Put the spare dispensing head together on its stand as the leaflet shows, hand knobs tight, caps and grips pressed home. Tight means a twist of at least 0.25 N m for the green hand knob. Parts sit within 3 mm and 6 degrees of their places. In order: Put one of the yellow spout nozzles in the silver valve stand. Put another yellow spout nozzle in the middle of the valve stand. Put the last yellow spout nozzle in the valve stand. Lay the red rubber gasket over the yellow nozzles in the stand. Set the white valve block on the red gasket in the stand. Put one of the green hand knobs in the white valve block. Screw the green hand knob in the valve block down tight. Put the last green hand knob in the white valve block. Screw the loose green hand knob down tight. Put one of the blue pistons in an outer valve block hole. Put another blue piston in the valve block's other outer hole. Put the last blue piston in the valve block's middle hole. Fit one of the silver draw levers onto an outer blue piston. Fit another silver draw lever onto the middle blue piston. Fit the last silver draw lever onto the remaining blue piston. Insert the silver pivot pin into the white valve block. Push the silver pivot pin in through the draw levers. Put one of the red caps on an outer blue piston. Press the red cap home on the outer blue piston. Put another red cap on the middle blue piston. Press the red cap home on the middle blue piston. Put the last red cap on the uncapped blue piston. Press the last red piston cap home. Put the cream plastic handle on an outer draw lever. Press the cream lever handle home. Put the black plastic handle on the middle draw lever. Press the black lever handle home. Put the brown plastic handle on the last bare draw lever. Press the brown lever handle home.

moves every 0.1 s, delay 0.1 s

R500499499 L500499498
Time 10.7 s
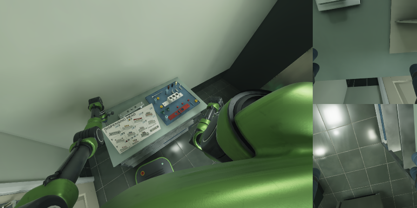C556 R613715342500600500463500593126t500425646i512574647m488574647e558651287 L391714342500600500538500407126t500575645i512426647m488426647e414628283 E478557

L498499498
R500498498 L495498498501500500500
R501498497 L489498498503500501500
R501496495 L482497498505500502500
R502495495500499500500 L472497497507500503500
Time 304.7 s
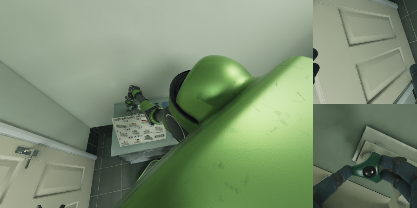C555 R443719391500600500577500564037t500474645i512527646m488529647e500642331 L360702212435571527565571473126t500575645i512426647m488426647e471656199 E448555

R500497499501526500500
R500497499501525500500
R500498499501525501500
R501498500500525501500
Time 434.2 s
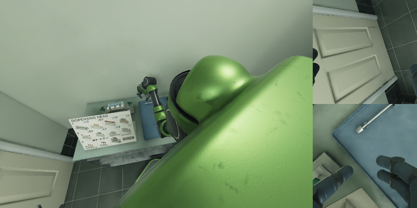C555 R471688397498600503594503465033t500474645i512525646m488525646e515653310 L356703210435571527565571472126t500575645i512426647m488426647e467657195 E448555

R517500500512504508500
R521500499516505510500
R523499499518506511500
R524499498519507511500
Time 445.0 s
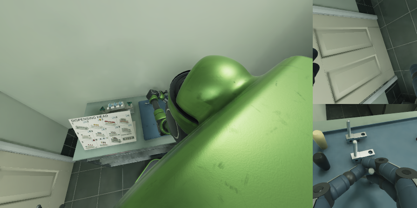C555 R533710406577563490501484401000t500492644i512504645m488508646e515653312 L356703210435571527565571472126t500575645i512426647m488426647e467657195 E448555

R502502500492488510500
R502502499492488510500
R502502499492488511500
R501502500492488511500
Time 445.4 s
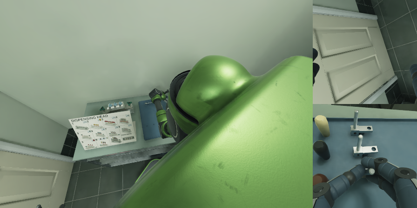C555 R534711406570571494516475404000t500492644i512503646m488508646e517654309 L356703210435571527565571472126t500575645i512426647m488426647e467657195 E448555

R501502500493490509500
R501502500495493506500
Ri500498499m500486493
hold
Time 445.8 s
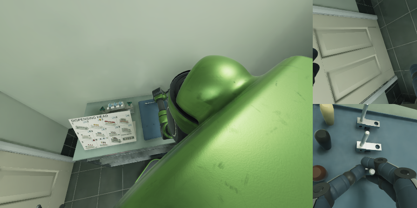C555 R534713406564577495529471409000t500492644i512503646m488508646e519654308 L356703210435571527565571472126t500575645i512426647m488426647e467657195 E448555

hold
hold
hold
Rt500504499i500499500m500493497
Rt500501500i500499500m500499500
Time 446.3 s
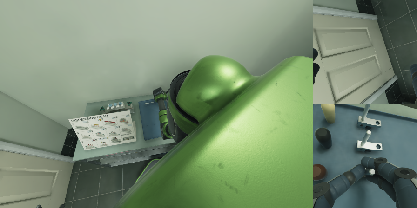C555 R534713406563577495530470409000t500492644i512503646m488508646e519654308 L356703210435571527565571472126t500575645i512426647m488426647e467657195 E448555

Rt500499500i500502500m500502500
Rt500497500i500503500m500503500
Rt500496500i500505500m500503500
Rt500494500i500509500m500505499
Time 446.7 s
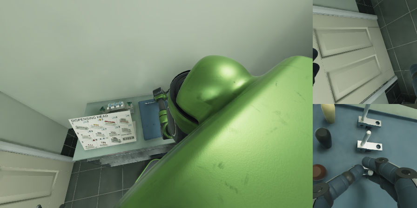C555 R534713406563577495529470409002t500489644i512506646m488511647e519654308 L356703210435571527565571472126t500575645i512426647m488426647e467657195 E448555

Rm500504500
Rt500497501i500506501
Ri500504501
hold
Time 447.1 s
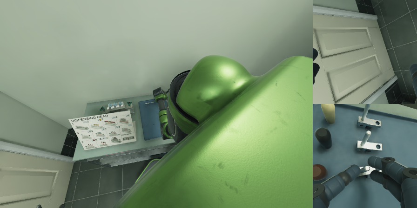C555 R534713406563577495529470409013t500484645i512514646m488514646e519654308 L356703210435571527565571472126t500575645i512426647m488426647e467657195 E448555

Rt500491500i500510500m500509500
hold
Rt500492500i500508500m500508500
hold
hold
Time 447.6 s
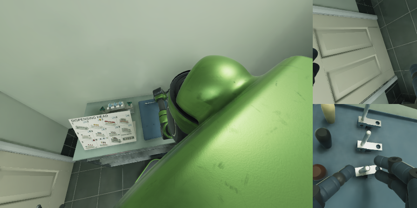C555 R534713406563577495529470409030t500476645i512523647m488523647e519654308 L356703210435571527565571472126t500575645i512426647m488426647e467657195 E448555

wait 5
R500497499500501501500
R500495498501503501500
R501489498503508502500
R501485498504512503500
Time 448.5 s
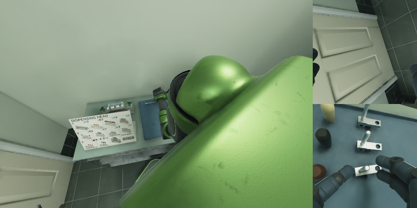C555 R534712406562578494528471408031t500475645i512524647m488524647e519654308 L356703210435571527565571472126t500575645i512426647m488426647e467657195 E448555

R501481498506516505500
R501481498507519506500
R501485497507521506500
R502489496507521506500
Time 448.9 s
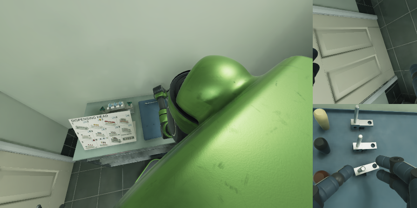C555 R534706405557582489512478403031t500475645i512524647m488524647e519654310 L356703210435571527565571472126t500575645i512426647m488426647e467657195 E448555

R502494496507521506500
R502498496507521505500
R502500497507521505500
R502501497507521505500
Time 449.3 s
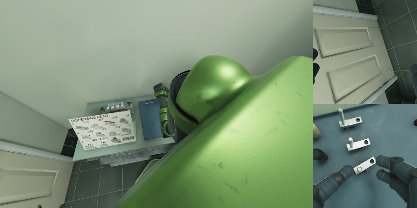C555 R534705404548586483490486401031t500475645i512524647m488524647e519653311 L356703210435571527565571472126t500575645i512426647m488426647e467657195 E448555

R503501496507521506500
R503501495508521506500
R503501495508521506500
R503500495507521506500
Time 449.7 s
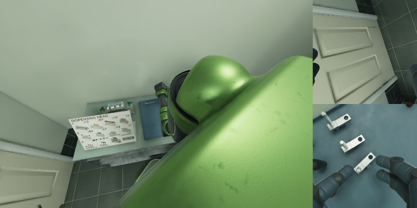C555 R534706403537591480467493406031t500475645i512524647m488524647e520653312 L356703210435571527565571472126t500575645i512426647m488426647e467657195 E448555

R503500496507521506500
R502500496507521506500
R502501496507521506500
R503501495507521506500
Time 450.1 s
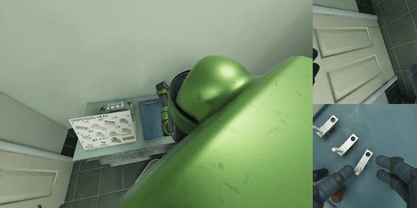C555 R535706402526595480446497416031t500475645i512524647m488524647e520653312 L356703210435571527565571472126t500575645i512426647m488426647e467657195 E448555

R503501495507521506500
R503501494507521506500
R502501495508521506500
R502501496508521506500
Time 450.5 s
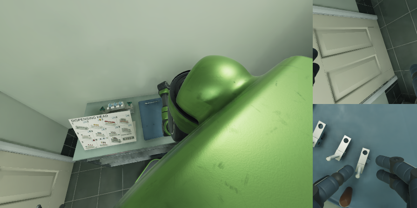C555 R535707401515597483428499431031t500475645i512524647m488524647e521653311 L356703210435571527565571472126t500575645i512426647m488426647e467657195 E448555

R502500496507522506500
R502500496507522506500
R502500495507521506500
R502501495507520505500
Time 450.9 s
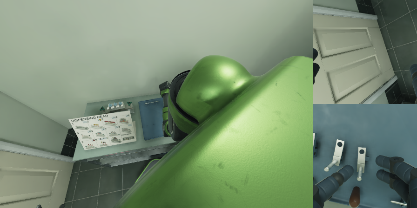C555 R535707400505599489413499450031t500475645i512524647m488524647e522654311 L356703210435571527565571472126t500575645i512426647m488426647e467657195 E448555

R502501495507519505500
R502501496506517505500
R501501496504514504500
R501500497503509503500
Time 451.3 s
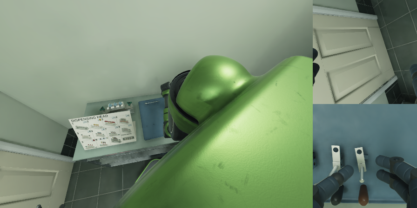C555 R536708399498600497405497469031t500475645i512524647m488524647e523654309 L356703210435571527565571472126t500575645i512426647m488426647e467657195 E448555

R500500498501505501500
hold
R500499499
hold
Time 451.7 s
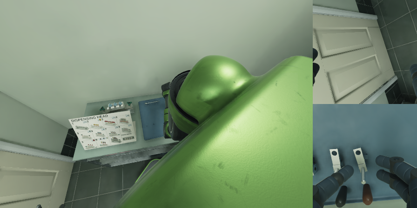C555 R536708398496600498403496475031t500475645i512524647m488524647e523654309 L356703210435571527565571472126t500575645i512426647m488426647e467657195 E448555

hold
R500501499501501500500t500491500i500509500m500508500
R500505498501502500500t500484500i500516500m500516500
R500511498501504500500t500485500i500515500
R500517497500506500500
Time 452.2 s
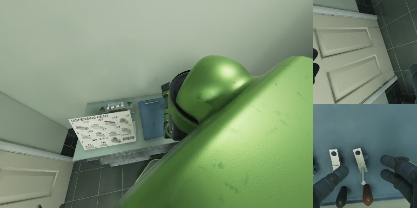C555 R535710398496600499403496477056t500463646i512536647m488536647e523654308 L356703210435571527565571472126t500575645i512426647m488426647e467657195 E448555

R501522497500509501500
R501526497500510501500
R501526498501510500500
R501524499501509500500
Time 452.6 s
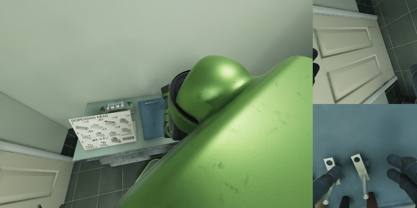C555 R536718398495600499401495487063t500459645i512540647m488539647e523654310 L356703210435571527565571472126t500575645i512426647m488426647e467657195 E448555

R500519499501507500500
R499513499500505500500
R499507499
hold
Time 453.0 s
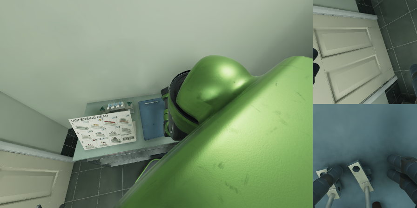C555 R535723398495600500400495494063t500459645i512540647m488539647e523654311 L356703210435571527565571472126t500575645i512426647m488426647e467657195 E448555

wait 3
Rt500501500i500499500m500499500
Rt500505500i500496500m500496500
Rt500503500i500497500m500497500
Rt500504500i500497500m500497500
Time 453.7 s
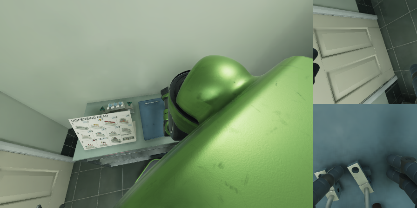C555 R535723398496600500400496494058t500462645i512537647m488537647e523653311 L356703210435571527565571472126t500575645i512426647m488426647e467657195 E448555

Rt500510498i500492499m500492499
Rt500503500i500498500m500498500
Rt500507499i500494499m500494499
Rt500501500i500499500m500499500
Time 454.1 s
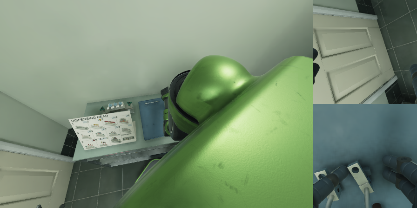C555 R535723398496600500400496494046t500469645i512532646m488532646e523653311 L356703210435571527565571472126t500575645i512426647m488426647e467657195 E448555

Rt500506500i500496500m500496500
Rt500499501i500500501m500500501
Rt500505500i500496500m500496500
Rt500511497i500491498m500491498
Rt500511497i500491498m500491498
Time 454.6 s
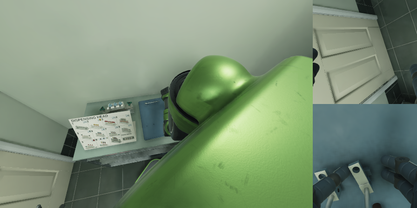C555 R535723398495600500400495494040t500472645i512530646m488529646e523653311 L356703210435571527565571472126t500575645i512426647m488426647e467657195 E448555

Rt500513497i500489498m500489498
Rt500509498i500491499m500491499
Rt500492503i500503502m500503502
Rt500493503i500504502m500504502
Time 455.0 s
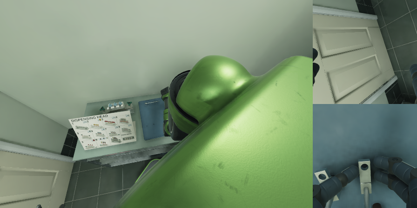C555 R535723398496600500400496494015t500485642i512518644m488517644e523653311 L356703210435571527565571472126t500575645i512426647m488426647e467657195 E448555

Rt500492503i500504502m500504502
Rt500499501i500500501m500500501
Rt500505499i500495499m500495499
Rt500501500i500499500m500499500
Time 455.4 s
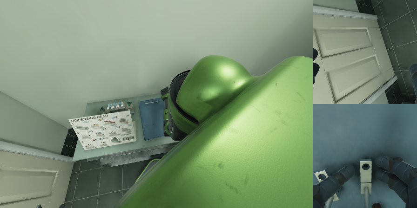C555 R535723398495600500400495494026t500478645i512521647m488521647e523653311 L356703210435571527565571472126t500575645i512426647m488426647e467657195 E448555

Rt500506498i500495498m500495498
Rt500500501i500499501m500500501
Rt500504499i500497499m500497499
Rt500508497i500493498m500493498
Rt500499501i500501501m500500501
Rt500496502i500502501
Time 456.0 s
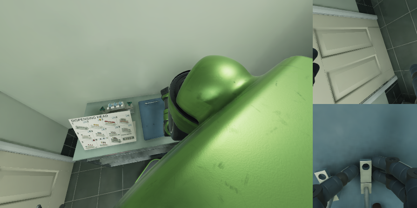C555 R535723398495600500400496494014t500485643i512516645m488515645e523653311 L356703210435571527565571472126t500575645i512426647m488426647e467657195 E448555

Rt500494503i500503502m500504502
Rt500497501i500501500m500502500
Rt500499500
hold
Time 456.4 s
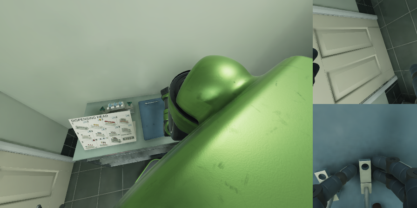C555 R535723398496600500400496494022t500480646i512519646m488519647e523653311 L356703210435571527565571472126t500575645i512426647m488426647e467657195 E448555

R501499498500502500500
R501499497500503500500
hold
hold
hold
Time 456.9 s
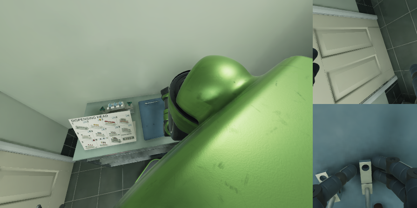C555 R535723397496600500400496497022t500480646i512519646m488519646e523654311 L356703210435571527565571472126t500575645i512426647m488426647e467657195 E448555

hold
Rt500505500i500496500m500495500
hold
Rt500505500i500496500
Rt500505500i500495500m500495500
Rt500501500i500495500m500499500
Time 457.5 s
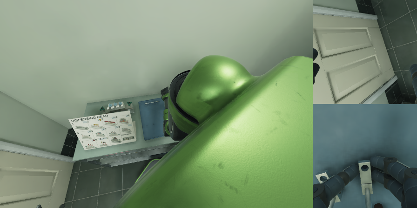C555 R535723397496600500400496497014t500484646i512515647m488515647e523653311 L356703210435571527565571472126t500575645i512426647m488426647e467657195 E448555

Rt500504498i500498499m500497499
R500500499t500509496i500494497m500493497
Rt500515493i500491495m500489495
Ri500489495m500488495
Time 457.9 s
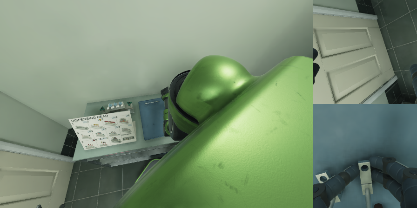C555 R535723397496600500400496497011t500486645i512514646m488514646e523654311 L356703210435571527565571472126t500575645i512426647m488426647e467657195 E448555

Rt500514494
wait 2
R501496499
R501493498
R500487498
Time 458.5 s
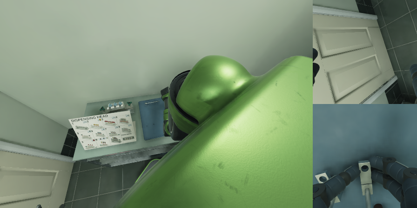C555 R535723397496600500400496497011t500486645i512514646m488514646e523654311 L356703210435571527565571472126t500575645i512426647m488426647e467657195 E448555

R499483498
R499483498
R500486498
R501491498
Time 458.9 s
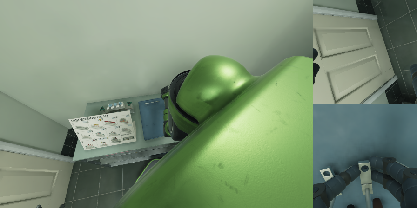C555 R535718397496600500400496497011t500486645i512514646m488514646e523654310 L356703210435571527565571472126t500575645i512426647m488426647e467657195 E448555

R501495499
hold
hold
hold
hold
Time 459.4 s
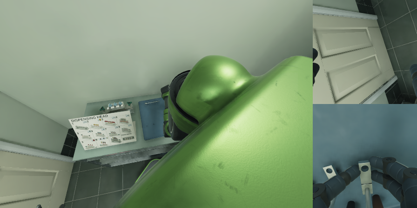C555 R535717397496600500400496497011t500486645i512514646m488514646e523654310 L356703210435571527565571472126t500575645i512426647m488426647e467657195 E448555

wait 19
R500495499502500500500
R501490499504500500500
R501481499508500501500
R500473499511500500500
R498465498515499499500
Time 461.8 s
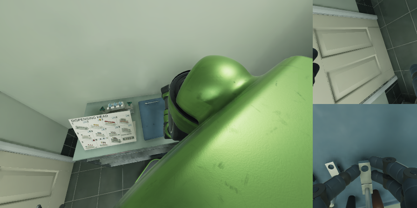C555 R535712397495600507400495497011t500486645i512514646m488514646e523655306 L356703209435571527565571472126t500575645i512426647m488426647e467657195 E448555

R496461497517496498500
R493464496518493496500
R490470496518490494500
R486477495517488492500
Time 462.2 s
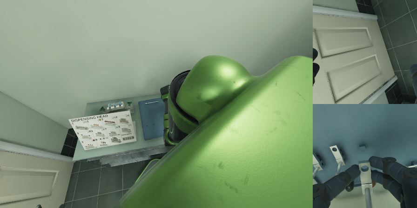C555 R534701397498597525401501490011t500486645i512514646m488514646e523657295 L356703210435571527565571472126t500575645i512426647m488426647e467657195 E448555

R482481495516486491500
R479484495515485491500
R477487494514484491500
R476489494513483491500
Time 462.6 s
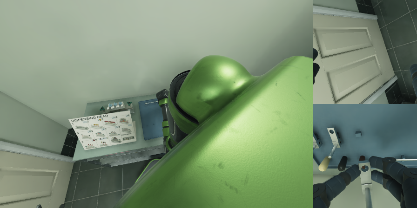C555 R527695396502591541404514475011t500486645i512514646m488514646e523658284 L356703210435571527565571472126t500575645i512426647m488426647e467657195 E448555

R476490494513483491500
R476491494512482491500
R477491494512482492500
R477491493511482492500
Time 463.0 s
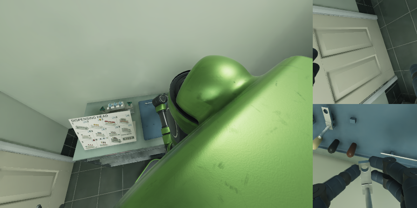C555 R519692395502584554413528460011t500486645i512514646m488514646e526658275 L356703210435571527565571472126t500575645i512426647m488426647e467657195 E448555

R478491493511482492500
R477491493511482492500
R477491494511482492500t500513495m500487495
R477490495511481492500
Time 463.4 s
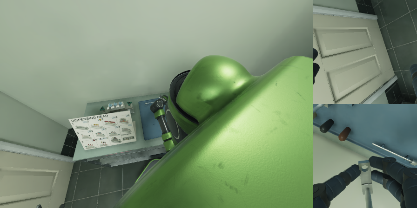C555 R511689393498577564426541448011t500486645i512514646m488514646e529657267 L356703210435571527565571472126t500575645i512426647m488426647e467657195 E448555

R476490495511481492500
R476490495511481492500
R475490495510481493500
R476489496510481493500
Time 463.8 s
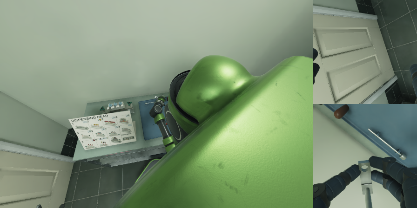C555 R503686392491570571442555439011t500486645i512514646m488514646e532655262 L356703210435571527565571472126t500575645i512426647m488426647e467657195 E448555

R475489496509480493500
R475489496509480493500
R473489496509480493500
R473489495509480493500
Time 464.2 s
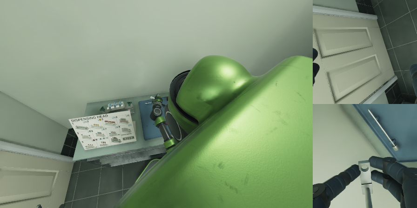C555 R494682391480564575462565434010t500486645i512514646m488514646e534654259 L356703210435571527565571472126t500575645i512426647m488426647e467657195 E448555

R472489494509480493500
R470488494508480493500
R468486495508480493500
R470486495507482494500
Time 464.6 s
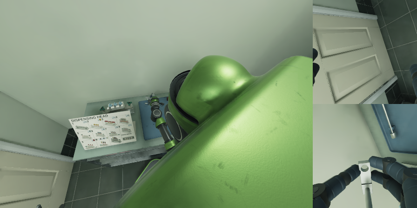C555 R484679390468559574482573435010t500486645i512514646m488514646e535654258 L356703210435571527565571472126t500575645i512426647m488426647e467657195 E448555

R474488495506484495500
R480491496504488497500
R486494497503492498500
hold
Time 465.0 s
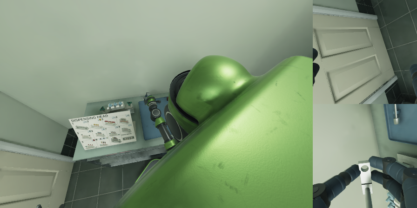C555 R476675389460556572496578437010t500486645i512514646m488514646e535654259 L356703210435571527565571472126t500575645i512426647m488426647e467657195 E448555

R497498499
hold
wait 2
R499499499500499500500
R489498497501494499500
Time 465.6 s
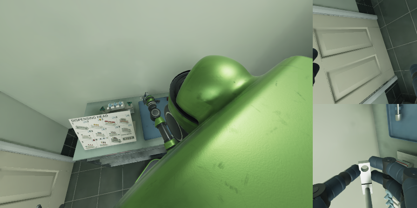C555 R475675389459556572497578438010t500486645i512514646m488514646e535654259 L356703210435571527565571472126t500575645i512426647m488426647e467657195 E448555

R473497493503485497500
R457499487504476494500
R450502482503472493500
R456504481502474493500
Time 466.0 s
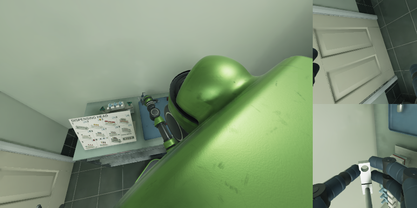C555 R466675386450556566511580440010t500486645i512514646m488514646e534655262 L356703210435571527565571472126t500575645i512426647m488426647e467657195 E448555

R470504485501481495500
R485503491500490497500
R495500496 L501499499
hold
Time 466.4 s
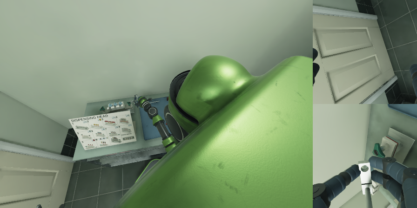C555 R456676381441559556527579445010t500486645i512514646m488514646e533656264 L356703210435571527565571472126t500575645i512426647m488426647e467657195 E448555

hold
hold
R498499500500498499500
R494499501501497499500
